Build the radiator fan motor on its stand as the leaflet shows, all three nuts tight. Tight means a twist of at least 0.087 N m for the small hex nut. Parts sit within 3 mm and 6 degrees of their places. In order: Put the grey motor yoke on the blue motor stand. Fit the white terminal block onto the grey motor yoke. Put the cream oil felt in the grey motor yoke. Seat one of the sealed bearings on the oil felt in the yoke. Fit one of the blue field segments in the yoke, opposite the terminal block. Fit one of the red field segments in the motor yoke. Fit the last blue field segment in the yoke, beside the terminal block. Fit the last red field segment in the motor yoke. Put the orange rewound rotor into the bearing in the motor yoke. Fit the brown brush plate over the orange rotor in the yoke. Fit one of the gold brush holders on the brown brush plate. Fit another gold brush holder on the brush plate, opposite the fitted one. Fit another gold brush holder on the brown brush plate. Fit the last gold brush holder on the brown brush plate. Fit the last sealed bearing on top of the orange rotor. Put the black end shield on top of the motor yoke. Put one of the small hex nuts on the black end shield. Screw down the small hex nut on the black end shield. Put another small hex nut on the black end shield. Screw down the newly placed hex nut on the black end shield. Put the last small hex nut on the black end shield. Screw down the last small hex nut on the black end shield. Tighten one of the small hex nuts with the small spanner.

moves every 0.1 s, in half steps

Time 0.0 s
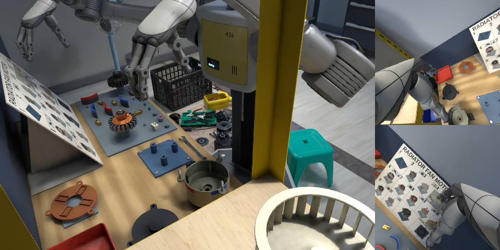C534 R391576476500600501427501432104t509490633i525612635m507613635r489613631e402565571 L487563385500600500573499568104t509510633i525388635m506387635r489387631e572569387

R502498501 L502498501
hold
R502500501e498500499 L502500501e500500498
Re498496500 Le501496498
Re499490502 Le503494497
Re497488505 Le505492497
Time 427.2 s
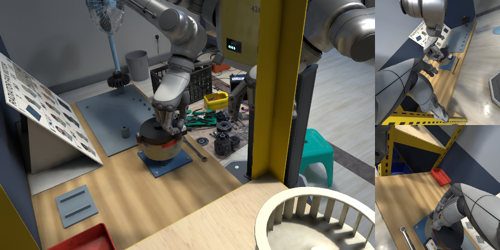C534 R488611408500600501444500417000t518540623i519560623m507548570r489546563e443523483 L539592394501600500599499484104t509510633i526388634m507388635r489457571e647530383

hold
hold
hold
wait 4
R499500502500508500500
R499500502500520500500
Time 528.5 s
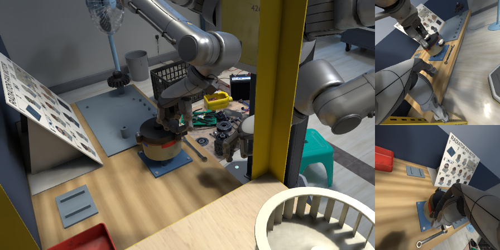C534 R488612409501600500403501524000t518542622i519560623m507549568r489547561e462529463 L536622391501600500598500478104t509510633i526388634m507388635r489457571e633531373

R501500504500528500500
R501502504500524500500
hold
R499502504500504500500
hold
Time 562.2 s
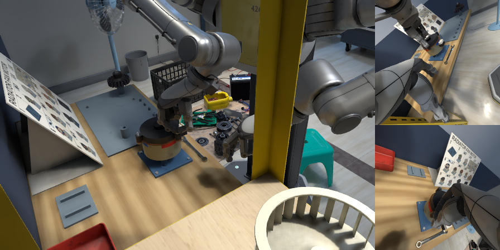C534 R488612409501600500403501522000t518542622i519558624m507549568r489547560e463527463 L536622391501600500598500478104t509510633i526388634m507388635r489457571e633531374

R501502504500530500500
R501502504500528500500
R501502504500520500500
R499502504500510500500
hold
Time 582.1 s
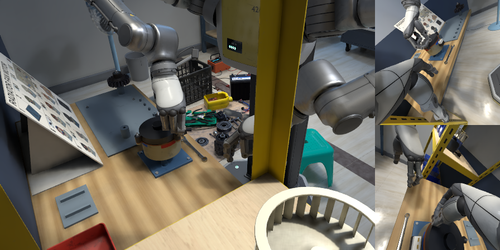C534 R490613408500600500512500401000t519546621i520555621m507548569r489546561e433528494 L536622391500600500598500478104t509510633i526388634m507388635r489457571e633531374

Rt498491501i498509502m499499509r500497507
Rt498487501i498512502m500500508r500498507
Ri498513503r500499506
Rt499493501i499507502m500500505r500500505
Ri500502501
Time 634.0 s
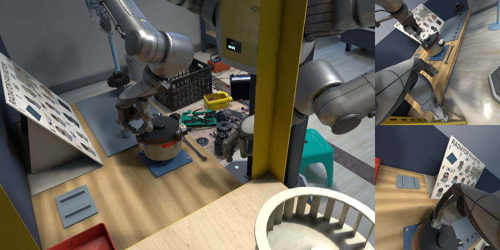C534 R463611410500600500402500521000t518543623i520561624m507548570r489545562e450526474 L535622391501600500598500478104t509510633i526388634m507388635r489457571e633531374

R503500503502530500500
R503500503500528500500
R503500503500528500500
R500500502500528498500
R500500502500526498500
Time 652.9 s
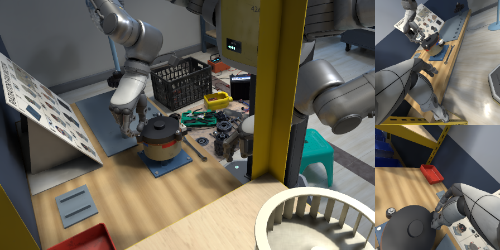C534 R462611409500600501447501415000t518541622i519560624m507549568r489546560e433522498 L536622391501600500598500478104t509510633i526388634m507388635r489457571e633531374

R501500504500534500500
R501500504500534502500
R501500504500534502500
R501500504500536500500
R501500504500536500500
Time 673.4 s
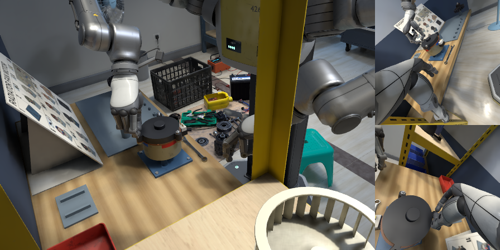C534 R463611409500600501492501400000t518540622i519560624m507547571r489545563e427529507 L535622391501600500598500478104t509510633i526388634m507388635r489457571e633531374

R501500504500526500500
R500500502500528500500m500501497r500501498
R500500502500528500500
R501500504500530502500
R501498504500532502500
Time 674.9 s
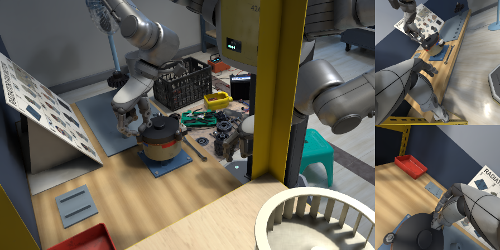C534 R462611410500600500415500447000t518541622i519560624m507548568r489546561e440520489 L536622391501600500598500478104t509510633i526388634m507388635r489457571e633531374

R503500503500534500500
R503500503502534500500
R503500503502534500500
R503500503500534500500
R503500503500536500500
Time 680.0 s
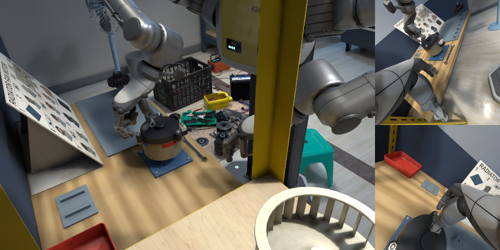C534 R462611410500600501412501452008t517534622i518568624m507547580r489543571e442521486 L535622391500600500598500478104t509510633i526388634m507388635r489457571e633531374

R500498502498464500500
R500498502500464500500
R499498502500466498500e482500525
R499498502500466498500
R501498504500466500500
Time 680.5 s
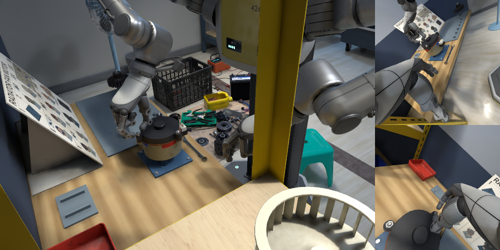C534 R463611409500600501433501425008t517534622i518568624m507547580r489543571e437521493 L536622391500600500598500478104t509510633i526388634m507388635r489457571e633531374

R501498504498466500500
R499498502498468499500
R499498502500468498500
R499498502500468498500
R499498504500468498500
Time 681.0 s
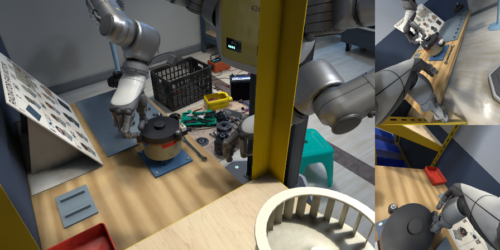C534 R463611409499600501460501408008t517534622i518568624m507547580r489543571e432523500 L536622391500600500598500478104t509510633i526388634m507388635r489457571e633531374

R501500504500470500500
R500498502498470500500
R500498502500470498500
R500500502500472498500
R499498502500472498500
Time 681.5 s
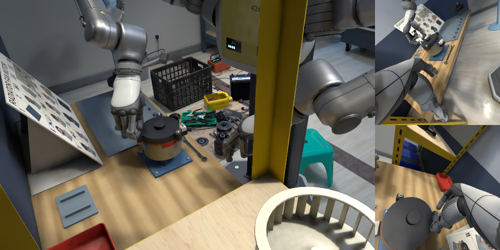C534 R463611409499600501487501401008t517534622i518568624m507547580r489543571e428527505 L536622391500600500598500478104t509510633i526388634m507388635r489457571e633531374

R500498502500476498500
R500498502498486499500
hold
R501500504500500500500
hold
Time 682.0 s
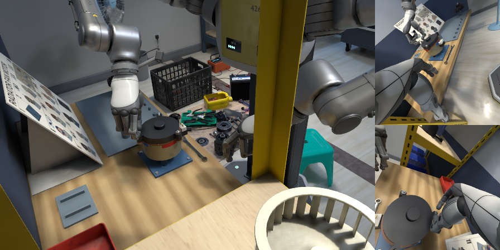C534 R463611409499600501496501400008t517534622i518568624m507547580r489543571e426529507 L536622391500600500598500478104t509510633i526388634m507388635r489457571e633531374

Rt500502500i500498500
Rt501505500i501495500
hold
Rt501505500i501495500
Rt501505500i500495500
Rt501505500i500495500
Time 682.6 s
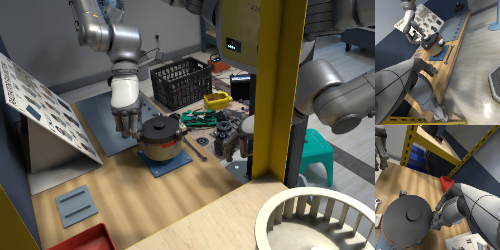C534 R463612409499600501496501400000t518540622i519562624m507547580r489543571e426529507 L536622391501600500598500478104t509510633i526388634m507388635r489457571e633531374

Rt500500499i500495500
Rt500502499i500498499
Rt500505498i501495497m500500498r500500498
Rm500500496r500500497
Rt501507498i501495497r500500497
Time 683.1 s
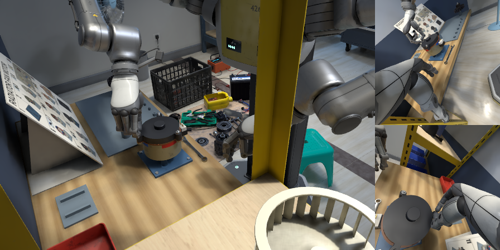C534 R463611409499600501496501400000t518540622i519560624m507547578r489543569e426529507 L536622391501600500598500478104t509510633i526388634m507388635r489457571e633531374

Rt501507498i501494497m500500497r500500497
Rt500507498m500500497r500500497
Rt500507498m500500497r500500497
hold
Rt500506498m500500497r500501497
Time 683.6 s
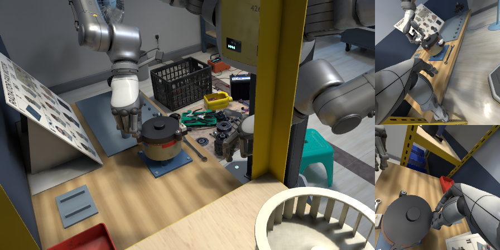C534 R463611409499600501496501400000t518541622i519560624m507547573r489543565e426529507 L536622391501600500598500478104t509510633i526388634m507388635r489457571e633531374

hold
R500500502500502500500t500506498m500500497r500501497
R499500504500512500500t500506498m500500497r500501498
R499500504500522500500e513480486
R501500504500528500500t500506498m500501498r500502499
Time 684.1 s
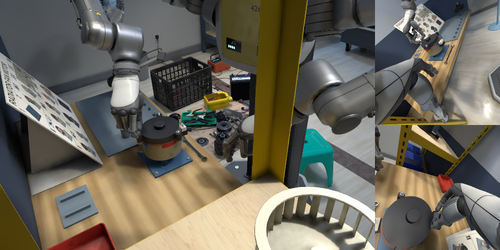C534 R463611409500600501487501401000t518541622i519560624m507547569r489545561e428527506 L536622391501600500598500478104t509510633i526388634m507388635r489457571e633531374

R501500504500530500500
R501500504500530500500
R501500504500530500500
R501500504500530502500
R501502504500532502500
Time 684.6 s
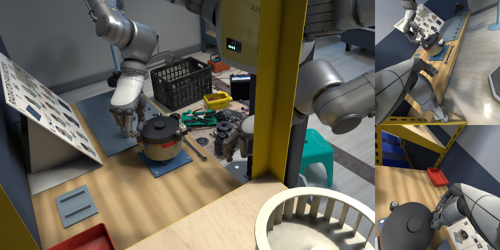C534 R463611409500600501460501408000t518541622i519560624m507548568r489547560e432523501 L536622391501600500598500478104t509510633i526388634m507388635r489457571e633531374

R501502504500532500500
R501500504500532500500
R501502504500534502500
R500502502500534502500
R500502502500534500500
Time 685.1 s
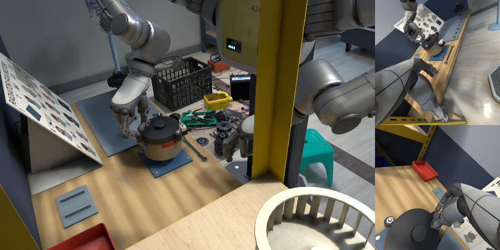C534 R463611409500600500433500426000t518541622i519560624m507548568r489547560e436521494 L536622391501600500598500478104t509510633i526388634m507388635r489457571e633531374

R500502502500536500500
R500502502500536500500e525496467
R501502504502534500500
R501502504502534500500
R501502504500536500500
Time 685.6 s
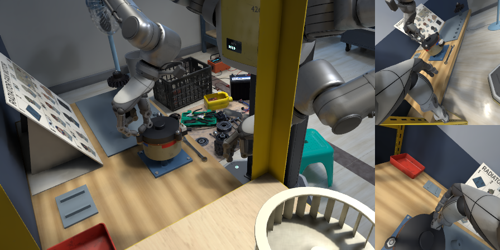C534 R462611409501600501412501452000t518541622i519560624m507548568r489547560e442520487 L536622391501600500598500478104t509510633i526388634m507388635r489457571e633531374

R501502504500536500500
R501502504500536500500
R501502504500534500500
R500500502502534500500
R500500502502534500500
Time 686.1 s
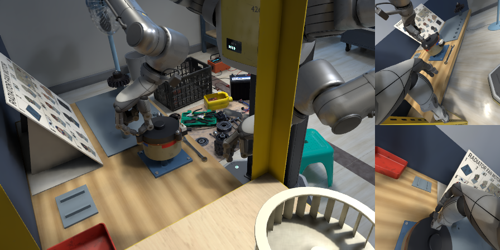C534 R462611410501600501401501484000t518541623i519560624m507548568r489547560e447521480 L536622391501600500598500478104t509510633i526388634m507388635r489457571e633531374

R503500503500534500500
R503500503500534500500
R501500504500534500500
R501500504500532500500t500507498
R500502502500532500500t500506498
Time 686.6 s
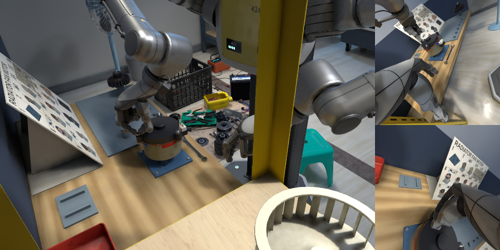C534 R462611410501600500401501516000t518541623i519560624m507548568r489547560e451524475 L536622391501600500598500478104t509510633i526388634m507388635r489457571e633531374

R500502502500530500500t500506498i501495498
R500502502500530500500t500506498i501494497
R502502501500530500500t500506497
R503502503500528500500t500506498
R503502503500526500500t500506498
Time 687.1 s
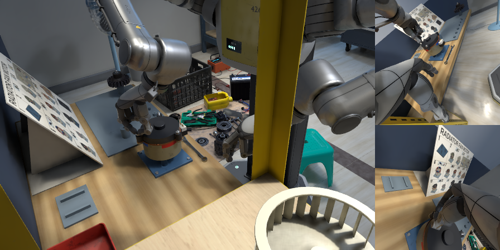C534 R462611410500600500409500541000t518541622i519560624m507548568r489547560e453528470 L536622391501600500598500478104t509510633i526388634m507388635r489457571e633531374

R502502501500524498500t500506498
R502502501500514498500t500506498
Rt500506498
Rt500506498
Rt500506498
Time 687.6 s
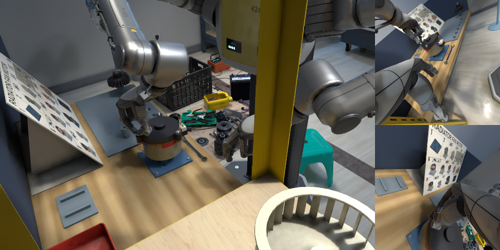C534 R463611410501600500415500553000t518541622i519561624m507548568r489547560e454529469 L535622391501600500598500478104t509510633i526388634m507388635r489457571e633531374

Rt500506498
Rt500506498
Rt500506498
R500498502500500500500t500506498
Rt500506498
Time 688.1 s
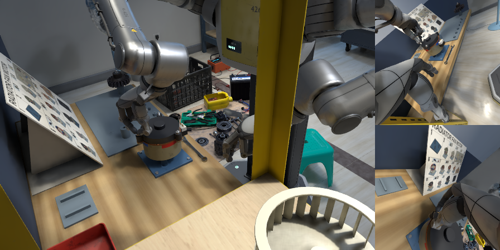C534 R463611410500600500416500554000t518541623i519561624m507548568r489547560e454529469 L536622391501600500598500478104t509510633i526388634m507388635r489457571e633531374

Rt500506497
Rt500506497
Rt500505498i501495498
Rt500502499i501498499
Rt500500501i500501500
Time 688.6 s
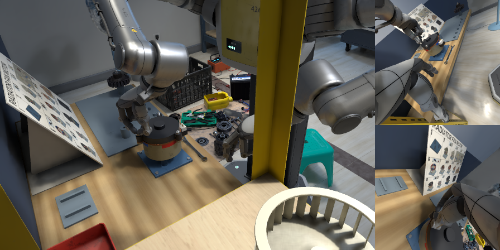C534 R463611410501600500415500553000t518541623i519561624m507548568r489547560e454529469 L536622391500600500598500478104t509510633i526388634m507388635r489457571e633531374

Rt500499500
Rt500498500
Ri500502500
Rt499497500i499503500
Rt499494500i499506500m500499502r500499502
Rm500499506r500498505
Rm500498508r500499506
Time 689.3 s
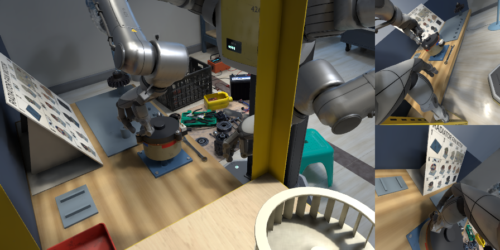C534 R463611410501600500415500553007t517535622i518567624m507547572r489545564e454529469 L536622391501600500598500478104t509510633i526388634m507388635r489457571e633531374

Rm500499508r500499506
R501500504500490500500m499500506r500499505
R501500504500480500500m499500502r500499504
R501500504500474500500m500501502r500499503
R499498504500472500500i500499500
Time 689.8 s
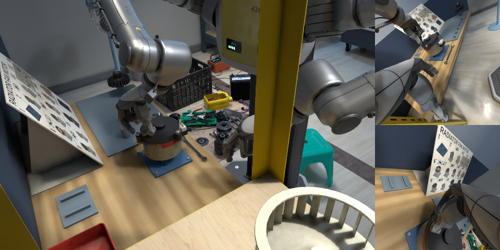C534 R463612410501600501408500540008t517534623i518568624m507547579r489544571e453528470 L536622391500600500598500478104t509510633i526388634m507388635r489457571e633531374

R499498504500470500500
R501498504500470500500
R499498504500470500500
R499498502500468498500
R499498502498468499500
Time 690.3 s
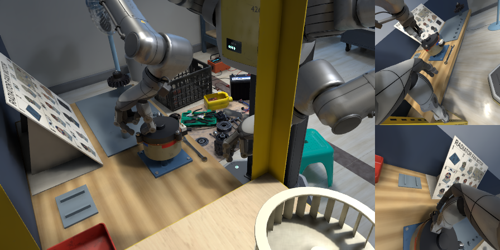C534 R462612410501600501401501511008t517534623i518567624m507547580r489543571e450525475 L536622391500600500598500478104t509510633i526388634m507388635r489457571e633531374

R499498504498468500500
R501498504500466500500
R500496502500466500500
R500496502500466500500
R499498504500466500500
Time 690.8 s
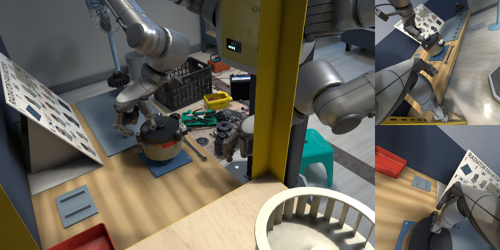C534 R463612410500600501402501478008t517534623i518567624m507547580r489543571e446522480 L536622391500600500598500478104t509510633i526388634m507388635r489457571e633531374

R501498504498466500500
R501498504498466499500
R501498504500466498500
R499498502500466500500
R499498502500466500500
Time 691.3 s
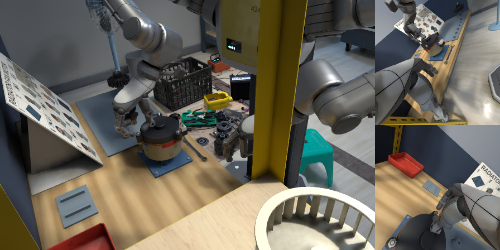C534 R463612410500600501415501448008t517534623i518567624m507547580r489543571e441521487 L536622391500600500598500478104t509510633i526388634m507388635r489457571e633531374

R499498502500464500500
R499498502498464499500
R501498504498466499500
R499498502500466500500
R500498502500466500500e484504525
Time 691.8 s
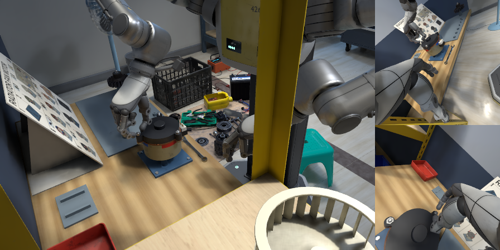C534 R463612409499600501435501424008t517534623i518567624m507547580r489543571e436522494 L535622391500600500598500478104t509510633i526388634m507388635r489457571e633531374

R500498502500468498500e484506525
R499498502498468499500e482510525
R497500503498468499500
R499500502500468498500
R500498502500470500500
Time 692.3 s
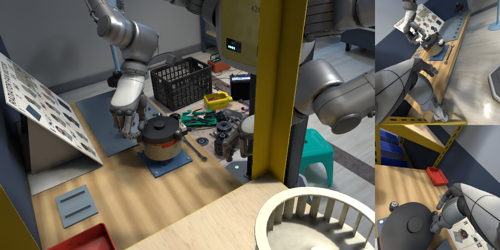C534 R463612409499600501464501407008t517534623i518567624m507547580r489543571e431524501 L535622391501600500598500478104t509510633i526388634m507388635r489457571e633531374

R501498504500470500500
R501498504500470498500
R501500504500470498500
R499500502498472499500
R500498500498474499500
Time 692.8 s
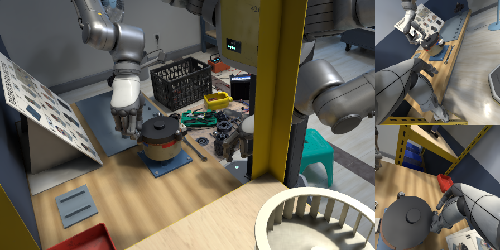C534 R463612409499600501491500400008t517534623i518567624m507547580r489543571e428528506 L535622391500600500598500478104t509510633i526388634m507388635r489457571e633531374

R500498502500484498500
R500498502500494500500
hold
hold
Rt500502500i500498500
Rt501505500i501495500
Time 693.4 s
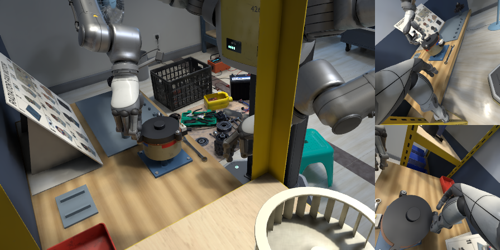C534 R463612409499600501496501400007t517534623i518567624m507547580r489543571e427530507 L536622391500600500598500478104t509510633i526388634m507388635r489457571e633531374

Rt501506500i501494500
Rt501506500i501494500
Rt501506500i500494500
Rt500501500i500494500
Rt500502499i500498499
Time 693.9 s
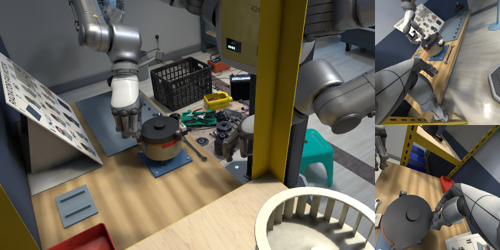C534 R463611409499600501496501400000t518540623i519559625m507547580r489543571e426530507 L536622391500600500598500478104t509510633i526388634m507388635r489457571e633531374

Rt501507498i501495497m500500499r500500499
Rt501509497i501494496m500500496r500500497
Rt501509497
Rt501508497i501493496m500500497r500500497
Rt501506498i501494497m500500497r500500497
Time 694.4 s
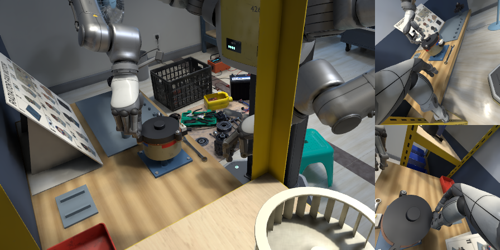C534 R463612409499600501496501400000t518540623i519560624m507547576r489543568e426530507 L536622391501600500598500478104t509510633i526388634m507388635r489457571e633531374

Rt501507498m500500497r500500497
Ri501493497m500500497r500500497
Rt501508497m500500497r500501497
Rt501508497m500500497r500501497
R501500504500510500500t501508497m500500497r500501497
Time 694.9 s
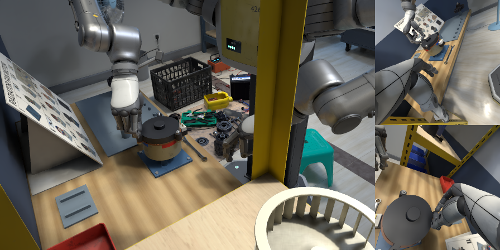C534 R463612409499600501495501400000t518540623i519559625m507547571r489544563e427530507 L535622391501600500598500478104t509510633i526388634m507388635r489457571e633531374

R501500504500520500500m500501497r500501498
R501500504500526500500
R501500504500528500500t501508497r500501499e516480482
R501500504500530500500
R501500504500530500500
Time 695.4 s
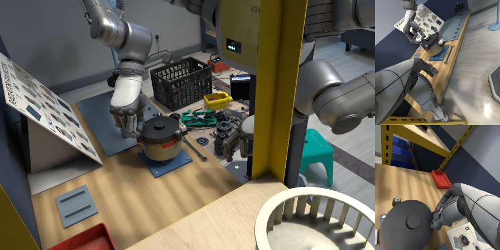C534 R463612409500600501470501405000t518540623i519560625m507548568r489546561e430525503 L536622391501600500598500478104t509510633i526388634m507388635r489457571e634531374

R501500504500530500500
R501500504500532502500
R501500504500532502500
R501500504500534500500
R501500504500534500500
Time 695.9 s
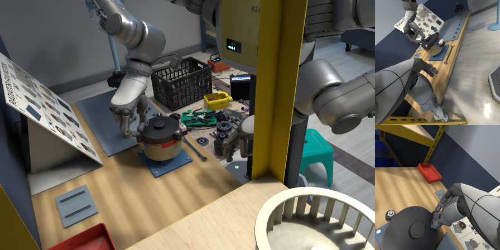C534 R463612409500600500442500419000t518541623i519559625m507548568r489546561e434522498 L536622391501600500598500478104t509510633i526388634m507388635r489457571e634531374

R501500504500534500500
R501500504502534500500
R501500504502534500500
R501500504500534502500r500501499
R503500503500534502500
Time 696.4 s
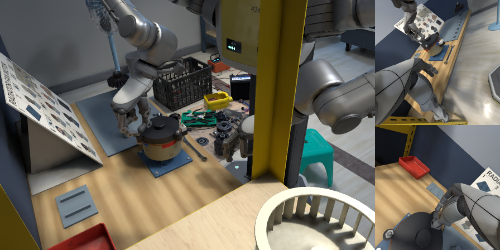C534 R462612410500600501419500441000t518541623i519559625m507548568r489546560e439521490 L536622391501600500598500478104t509510633i526388634m507388635r489457571e634531374

R503500503500536500500e523498467
R501500504500536500500
R500500502502534500500
R502500501502534500500
R502502501500534500500
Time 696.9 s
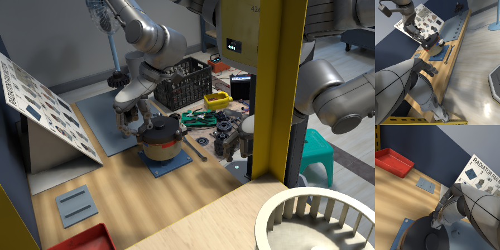C534 R462611410501600501404501472000t518542622i519559624m507548568r489547560e445521483 L536622391501600500598500478104t509510633i526388634m507388635r489457571e633531374

R500502502500534500500
R500502502500534500500
R502502501500534500500
R502502501500534500500
R502502501500534500500
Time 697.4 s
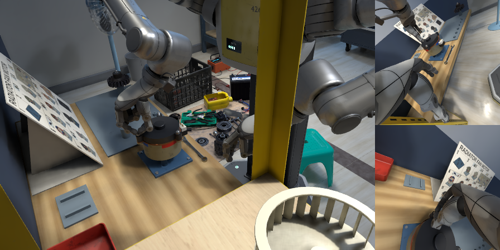C534 R462611410501600500400500504000t518542622i519559624m507548568r489547560e449523477 L536622391501600500598500478104t509510633i526388634m507388635r489457571e633531374

R500502502500532500500
R500502502500532500500
R500502502500532500500
R500502502500530500500
R500502502500530500500
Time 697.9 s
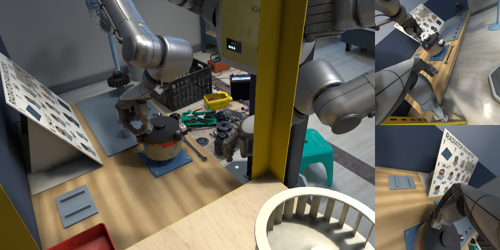C534 R463611410500600500406500534000t518542622i519559624m507548568r489547560e452526472 L536622391501600500598500478104t509510633i526388634m507388635r489457571e633531374

R500502502500528498500
R500502500500528498500
R500502502500526500500
R502504501500516500500
R502504501
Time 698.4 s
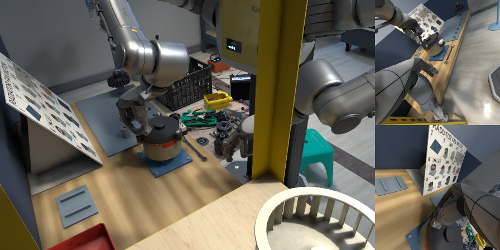C534 R463611410500600500415500553000t519543622i519559624m507548568r489547560e454529469 L536622391501600500598500478104t509510633i526388634m507388635r489457571e633531374

Rt500505499
hold
R500498502500500500500
hold
Rt500505498i501492496
hold
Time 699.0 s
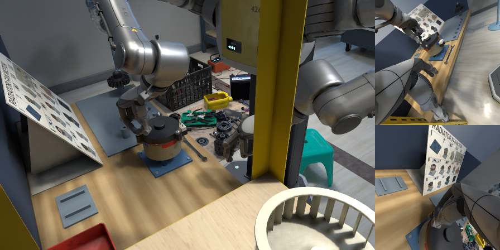C534 R463611410500600500415500553000t519544622i519559625m507548568r489547560e454529469 L536622391501600500598500478104t509510633i526388634m507388635r489457571e633531374

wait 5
Rt500503499i501496498
Rt500501500i500499500
Rt500499500i500501500
hold
Rt500498500i500502500
R501498504t500498500
Rt499494500i499505500
Rt499491500i499508499m500499505r500498505
Ri499506499m500498508r500497507
